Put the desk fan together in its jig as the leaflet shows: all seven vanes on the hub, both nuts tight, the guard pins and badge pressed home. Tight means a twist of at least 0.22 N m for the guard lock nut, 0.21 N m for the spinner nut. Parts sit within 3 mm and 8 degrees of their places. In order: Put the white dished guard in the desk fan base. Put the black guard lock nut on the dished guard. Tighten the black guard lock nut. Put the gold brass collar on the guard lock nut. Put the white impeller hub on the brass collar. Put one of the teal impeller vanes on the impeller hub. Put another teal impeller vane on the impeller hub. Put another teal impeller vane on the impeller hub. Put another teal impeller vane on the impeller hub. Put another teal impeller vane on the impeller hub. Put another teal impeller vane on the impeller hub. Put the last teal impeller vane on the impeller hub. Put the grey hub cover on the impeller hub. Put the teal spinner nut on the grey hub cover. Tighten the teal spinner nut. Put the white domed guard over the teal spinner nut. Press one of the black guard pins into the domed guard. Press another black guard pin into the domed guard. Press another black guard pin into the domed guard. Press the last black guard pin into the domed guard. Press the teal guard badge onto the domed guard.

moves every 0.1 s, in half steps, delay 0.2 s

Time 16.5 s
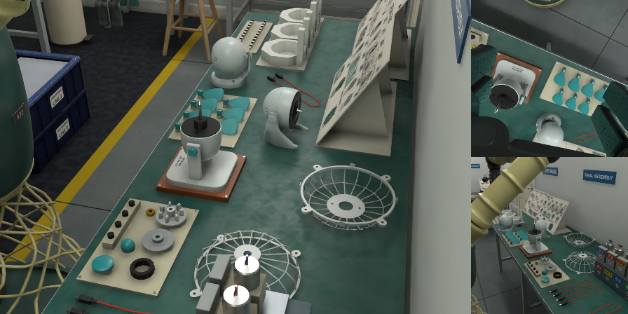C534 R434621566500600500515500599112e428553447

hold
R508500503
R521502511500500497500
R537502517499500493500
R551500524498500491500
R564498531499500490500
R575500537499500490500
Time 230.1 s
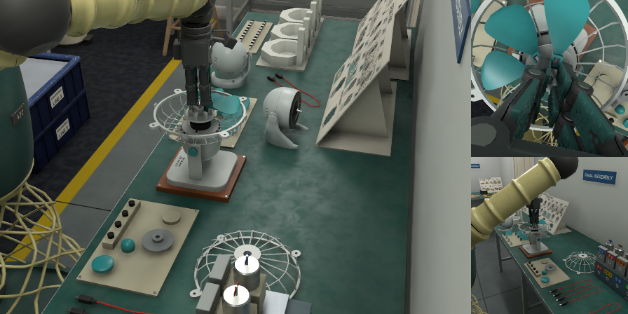C534 R479656536500600499493499400010e432566431

R499504501
R500504500
R500502500
R501502501
R501504501
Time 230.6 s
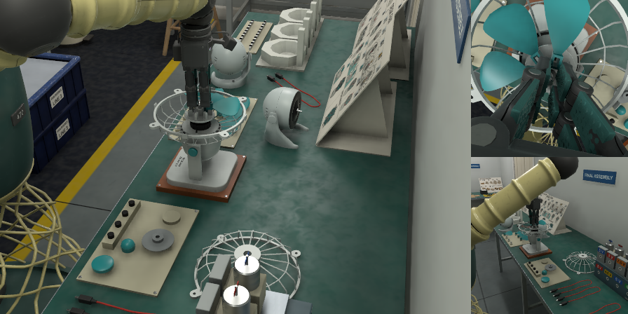C534 R479658536500600499493499400010e432567431

R500506503
R499506501
R500506500
R500506500
R500504500
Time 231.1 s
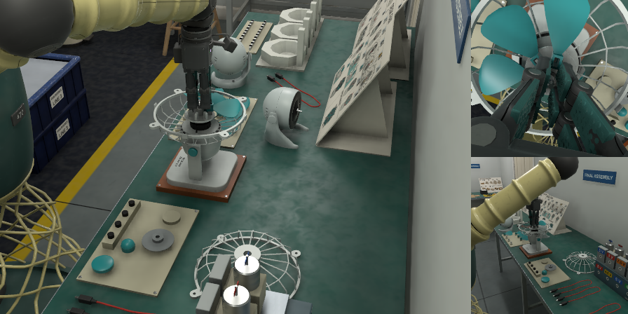C534 R479659537500600499493499400010e433567431

hold
hold
hold
R500500500
R500500500500494500500
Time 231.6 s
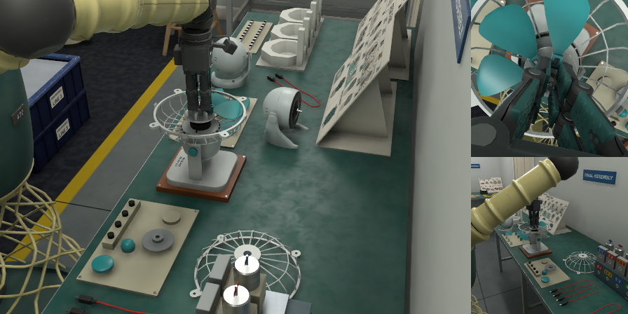C534 R479660536500600499493499400010e433568431

R500500500500476500500
R500500500500458500500
R500500500500452500500
R500500500501452501500
R499498501501452501500e512528486
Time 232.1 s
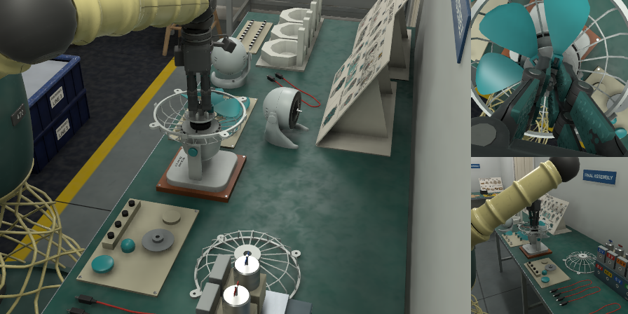C534 R479660536500600499515499401010e434571430

R500498500500452500500e510526488
R500502500500452500500
R500502500500452500500
R499500501500452500500
R499500501500458500500
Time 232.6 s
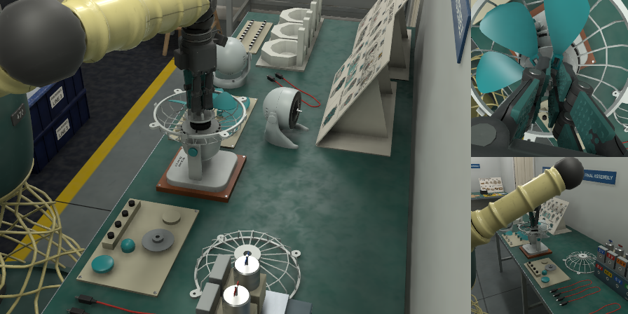C534 R479660536500600500558500419010e437577426

R500500500500478500500
hold
R499500501500500500500
hold
hold
